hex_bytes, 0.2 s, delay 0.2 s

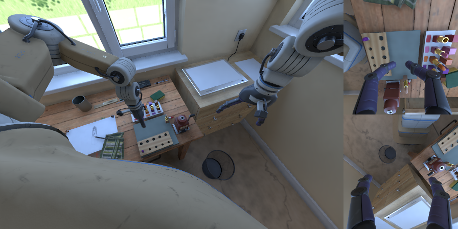R 255 373 229, 0 100 0, -93 0 37, 126, tips 0 -74 146, 0 74 147. L -155 544 299, 2 100 0, -37 1 93, 20, tips 0 19 146, 0 -18 147. Base. Camera 671, 0 84 54, 100 0 0

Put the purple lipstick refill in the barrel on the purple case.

8008008008008008000008008008008008008008A06928377F68097FED75800800800800800800800800800
